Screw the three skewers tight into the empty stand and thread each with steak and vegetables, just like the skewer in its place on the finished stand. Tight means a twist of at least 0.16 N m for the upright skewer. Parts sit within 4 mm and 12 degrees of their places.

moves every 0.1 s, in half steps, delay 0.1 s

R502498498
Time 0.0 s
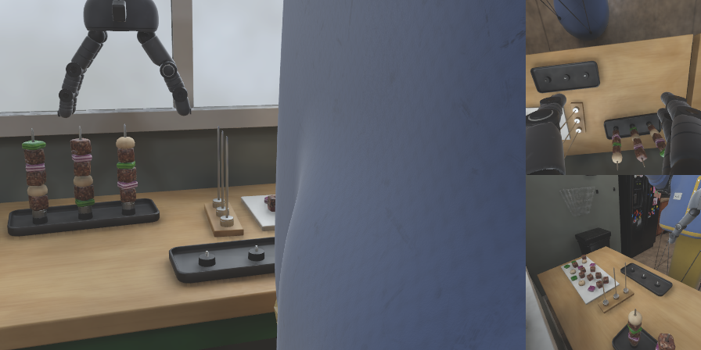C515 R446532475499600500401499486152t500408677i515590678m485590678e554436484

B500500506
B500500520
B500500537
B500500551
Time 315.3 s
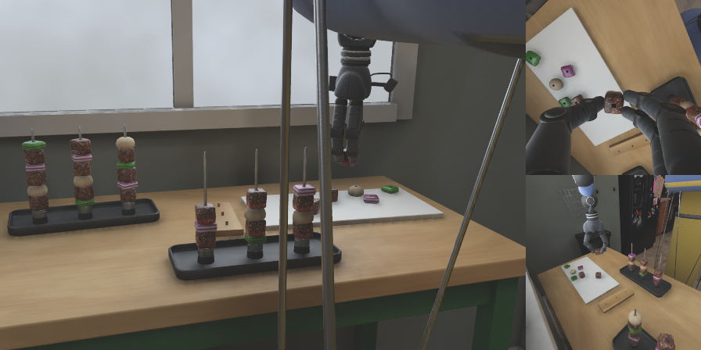C515 R545559532498600501457500410026t500476676i515525678m485524678e640420517

R465432403498556498500e491484504
R452440405498558498500e467492508
R436448408496560499500e447500512
R424462423498556500500e431500513
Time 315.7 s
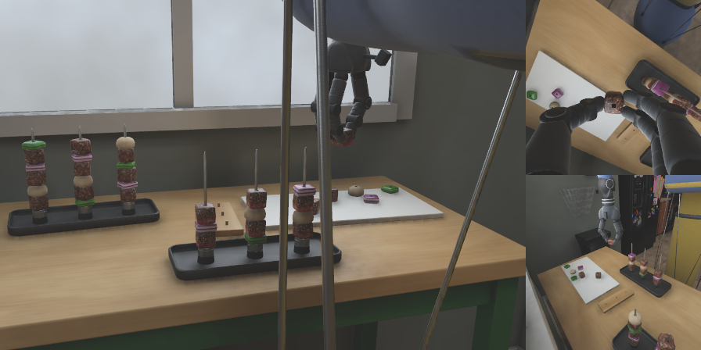C515 R536545512499600501423500436026t500476676i515525678m485524678e633417518

R425484437498546498500e429510513
R439490457498534498500e437506510
R458498471498524500500e455496508
R474498482498514500500e470482504
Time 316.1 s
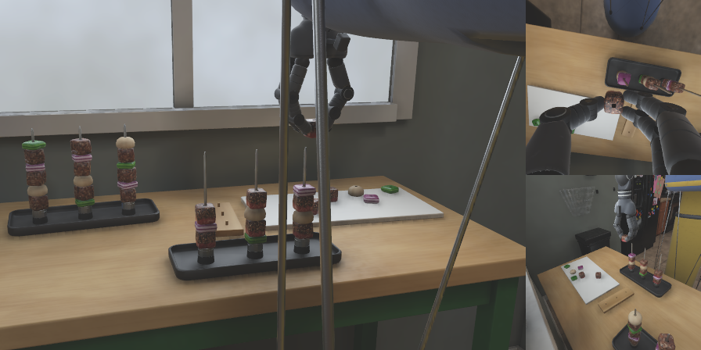C515 R522542501500600501407500464026t500476676i515525678m485524678e619417520

R486498488500508500500e480484502
R490498492500504500500e490492502
R493498493500502500500e496500501
R495498497e500502500
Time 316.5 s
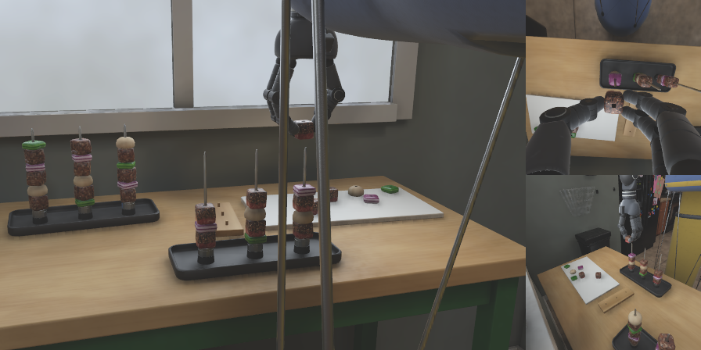C515 R519542499500600500405500470026t500476676i515525678m485524678e615414521

Re506502501
R499500496
hold
hold
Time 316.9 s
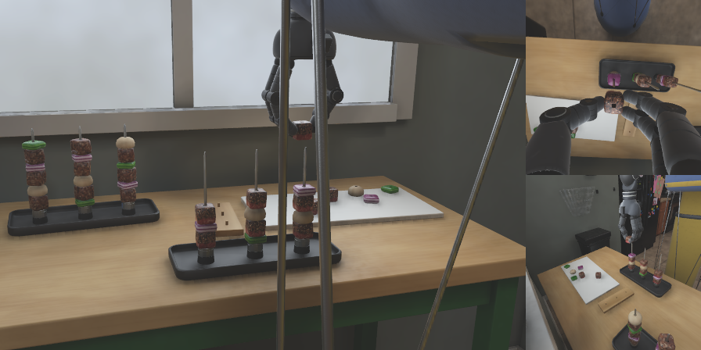C515 R519542499499600501405500470026t500476676i515525678m485524678e615414521

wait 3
R500498498
R500498498500502500500
hold
hold
R502498489
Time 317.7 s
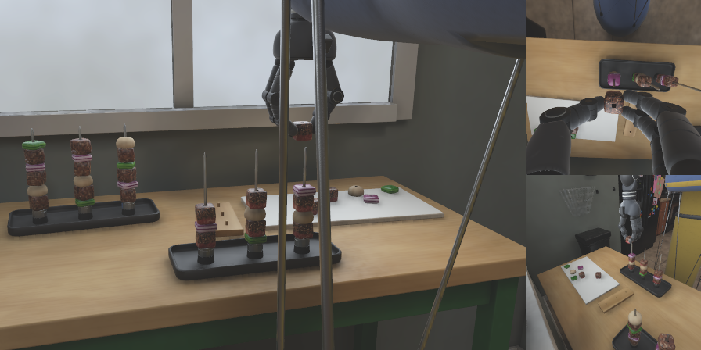C515 R519543499499600500404500471026t500476676i515525678m485524678e615414521

R505500481
R506502477
R506502477
R503504483
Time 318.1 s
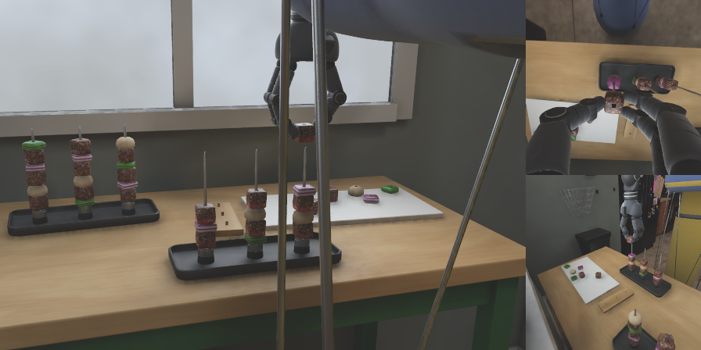C515 R520543495499600500404500470026t500476676i515525678m485524678e616416521

R500506492
R499510496
R498514498
R498518498
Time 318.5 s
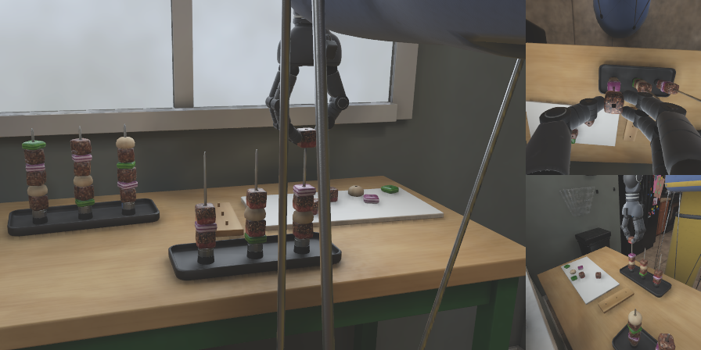C515 R520546494499600500404500470026t500476676i515525678m485524678e615418521

R499524496e500514500
R499538496e500524500
R499550496e498538498
R501552496e500538498
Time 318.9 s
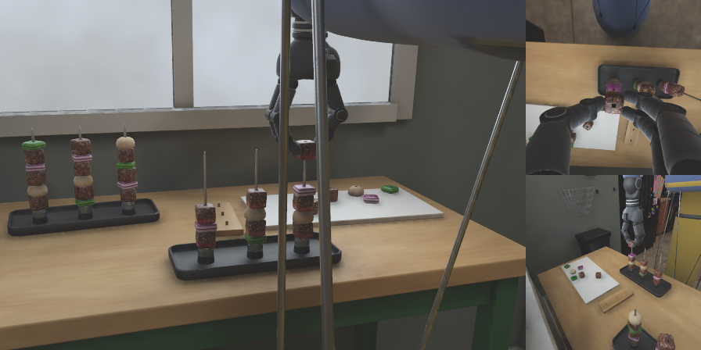C515 R520553494500600500404500471026t500476676i515525678m485524678e614423521

R499546496t500505499i500495499m500495499e500532498
R499532496t500502500i500498500m500498500e500524498
R497518496t500499500i500501500m500501500
R497508496t500498500i500502500m500502500
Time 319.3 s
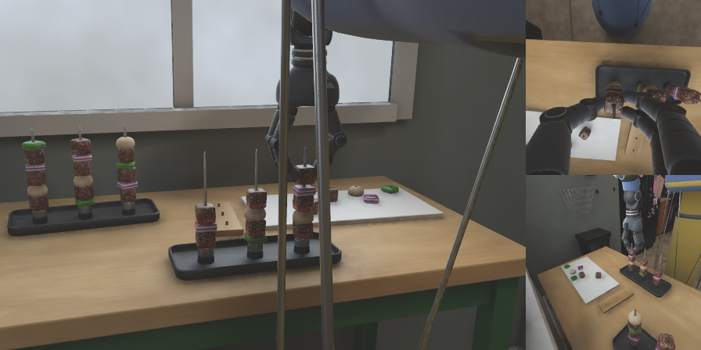C515 R520563494500600500404500471027t500475677i515525678m485525678e612428520

R499500496t500497500i500504500m500504500
Rt500496500i500505500m500505500
Rt500495500
Ri500502500
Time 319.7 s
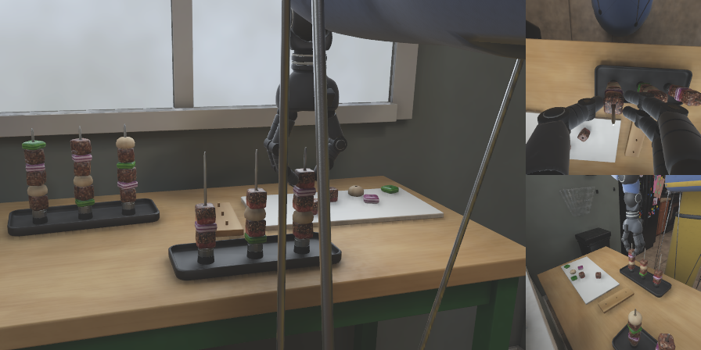C515 R520563494499600500404500470035t500471677i515529678m485529678e613428520

hold
R496490503
R492478514
R487460529
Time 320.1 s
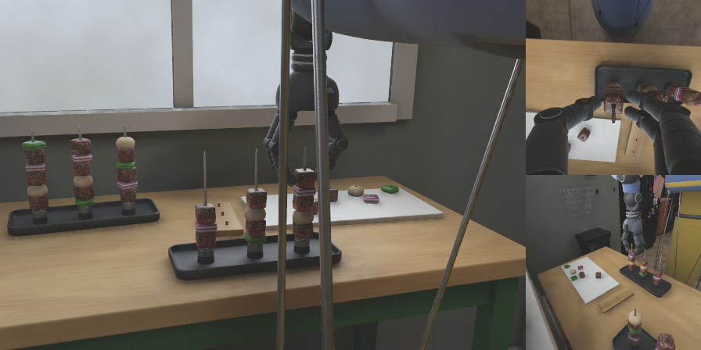C515 R520562495499600500404500470039t500468677i515530678m485531678e613427520

R483442542
R501452561500496500500e520464500
R533484579500492500500e548476497
R557510589500490500500e562494493
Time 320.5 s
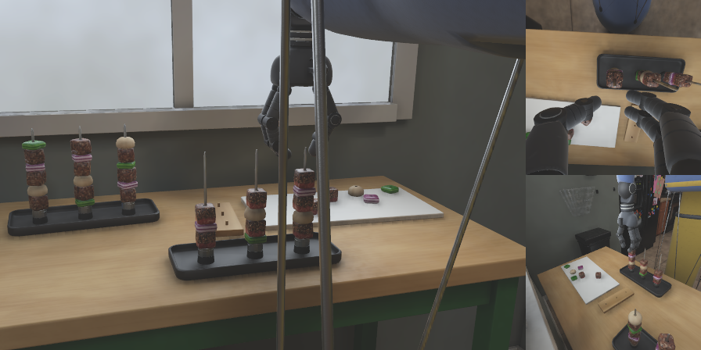C515 R520553507499600500405499468039t500468677i515530678m485531678e618420520

R566522591500490500500e566502492
R568526589500490500500e557504491
R567526585502490500500e551508490
R563520586502490500500e543506492
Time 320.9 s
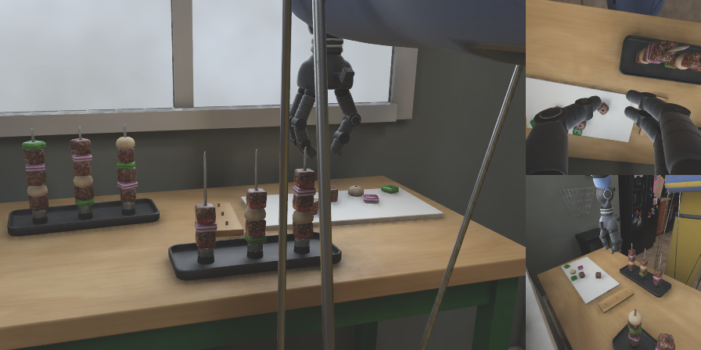C515 R534559527499600499408499461039t500468677i515530678m485531678e630420519

R567524585502490500500e539508491
R567522585502490500500e535510491
R565520586502490502500e529502493
R564528584502488500500
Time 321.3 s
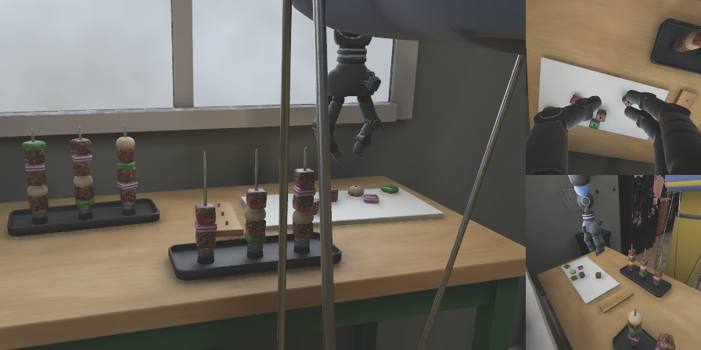C515 R551565549499600499412499453039t500468677i515530678m485531678e638421517

R565526586502488500500
R564526584502490500500
R566524583502490500500
R566524583502490500500e492518501
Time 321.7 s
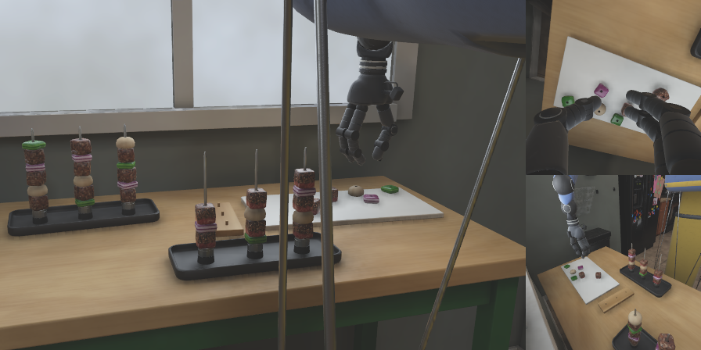C515 R564571566499600499416499446039t500468677i515530678m485531678e640424516

R564524584502490500500e482516503
R557524577504490499500e478522504
R551528564504492499500e476530504
R535530544502494500500
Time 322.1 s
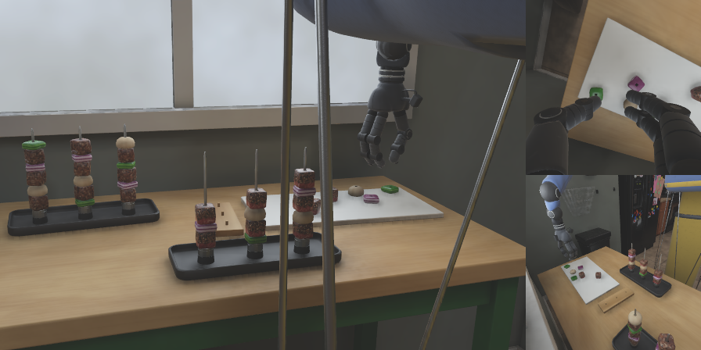C515 R577577584499600499420499440039t500468677i515530678m485531678e637427517

R518532521
R505524507
R500514500
R497510496
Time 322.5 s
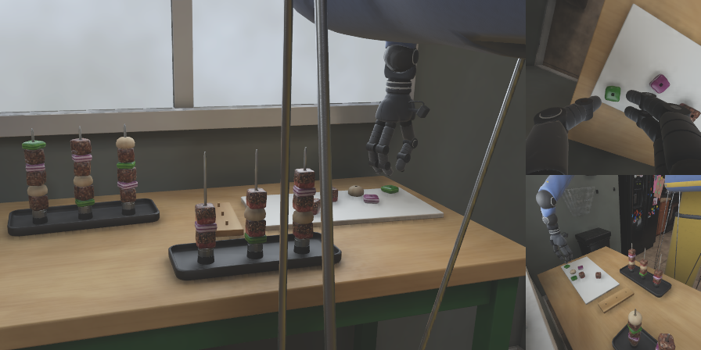C515 R581584589499600499421499438040t500468677i515530678m485531678e634432517

R497506496
hold
hold
hold
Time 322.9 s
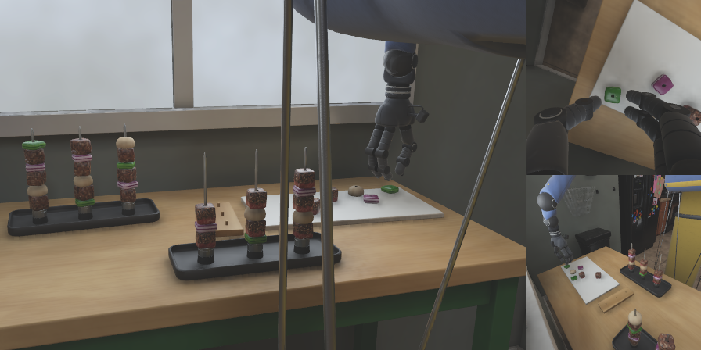C515 R581585589499600500421499439040t500468677i515530678m485531678e633433517

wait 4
R500506498500506500500
R498520498500510500500
R497530496502508500500
R497534496
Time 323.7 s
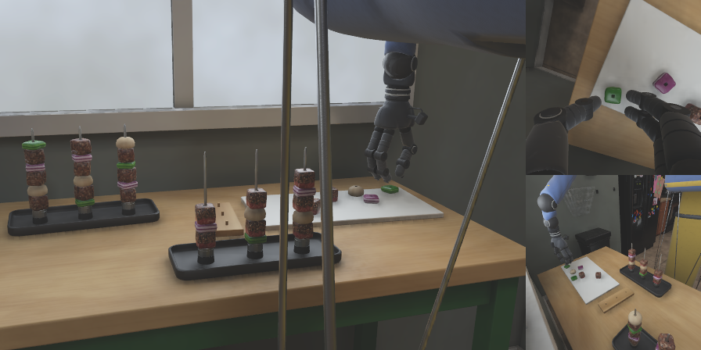C515 R581589589499600500418499442040t500468677i515530678m485531678e632436517

R497526496
R497514494500500500500
R501506496
R502502498t500505500i500496500m500495500
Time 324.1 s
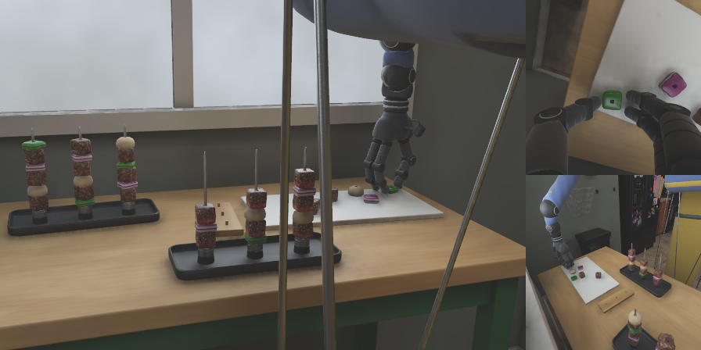C515 R581595589499600500418499443040t500468677i515530678m485531678e630440517

Ri500495500m500494500
R502500498t500505500i500495500
Rt500506500i500495500m500494500
Rt500501500i500499500m500499500
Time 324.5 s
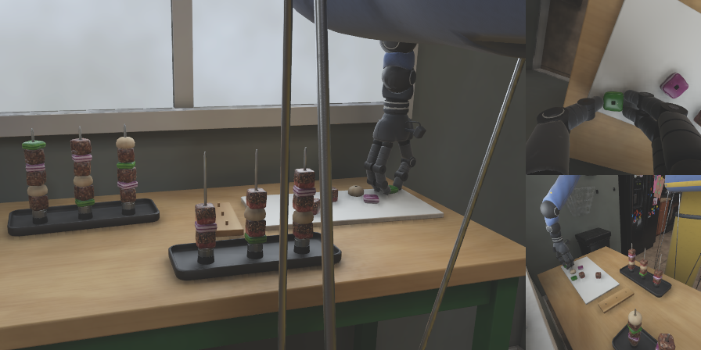C515 R581595589499600500418499443031t500472677i515526678m485526678e630440516

Rt500504499i500498499m500497499
Rt500506497i500496498m500495498
Rt500509497i500494498m500493498
R499498496m500494498
R499496496
R500490498
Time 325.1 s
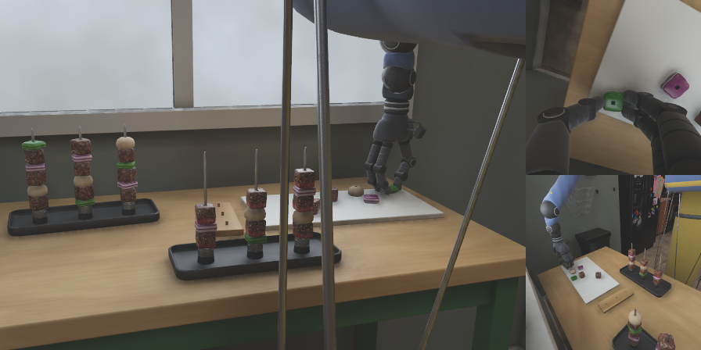C515 R581595589499600500418499443029t500474676i515526678m485525678e630440516

R500484498
R499472496
R495460493e499482504
R478448478500502500500e505470503
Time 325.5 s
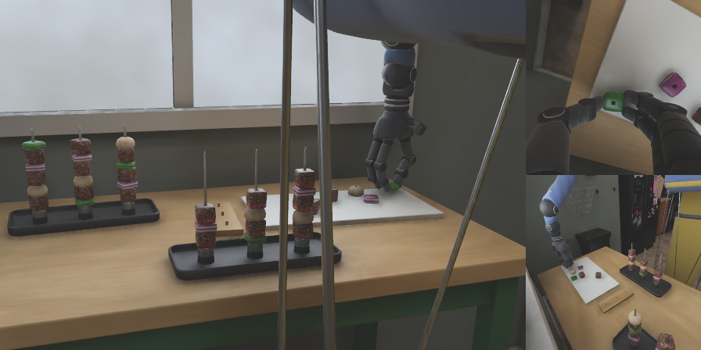C515 R581590589499600500418499443029t500474676i515526678m485525678e633436517

R458442459500504500500e507466503
R438446440500504500500
R423452427498506500500
R420456419498506500500
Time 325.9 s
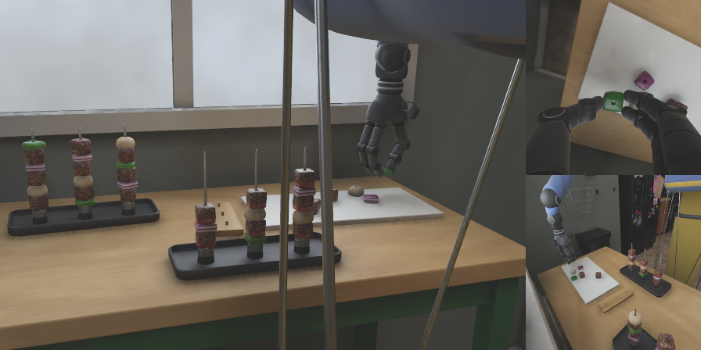C515 R570580579499600501416499445029t500474676i515526678m485525678e636429517

R422454419498506500500e489484504
R422456419498508500500e481482506
R422458419498508498500
R420460419498506498500
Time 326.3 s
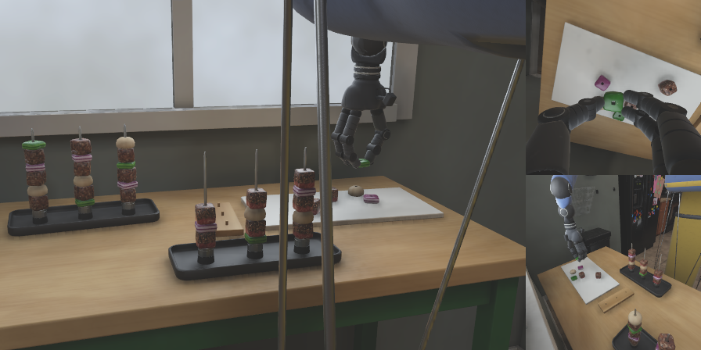C515 R553571562499600501413499450029t500474676i515526678m485525678e633424518

R422460419498506500500
R422460421498506500500e465490507
R420458421498506500500e453486509
R420456419498506500500e450490507
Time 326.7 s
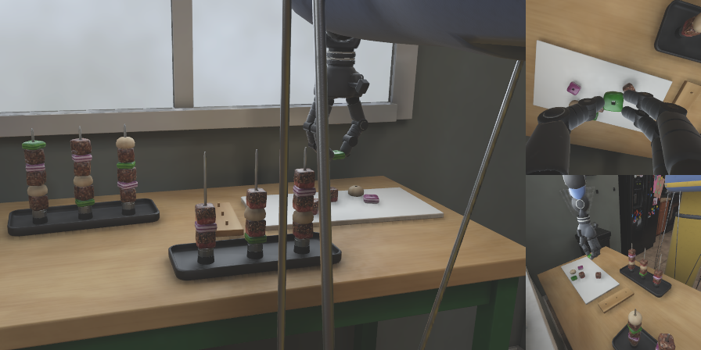C515 R536562545499600501411499454029t500474676i515526678m485525678e626421519

R417456418500506500500e447494508
R420458419500506500500e442494507
R422460419498506498500e440494505
R418458420498508500500e434494504
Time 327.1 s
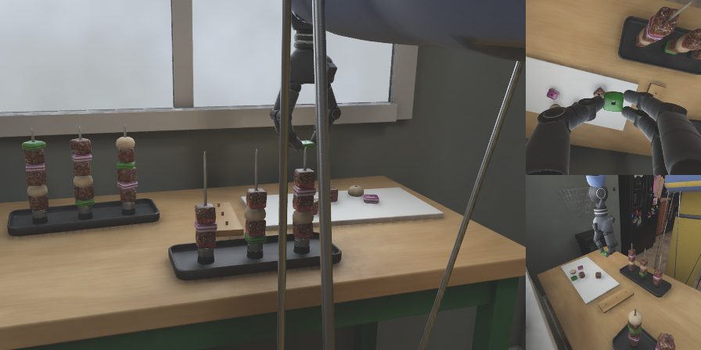C515 R519553528499600501409499458029t500474676i515526678m485525678e614418521

R417466418498508500500e427496503
R417468418500506500500
R419474415500506500500
R417482414500506500500
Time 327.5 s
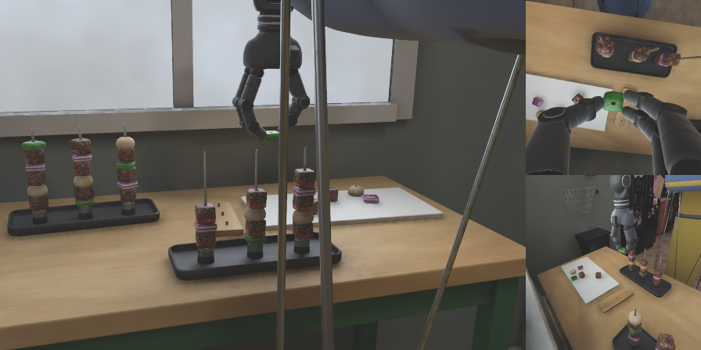C515 R501546510499600501407499463029t500474676i515526678m485525678e597418521

R417486414498506500500e409508493
R422490423498506500500
R431492436500506500500
R450496450500504500500
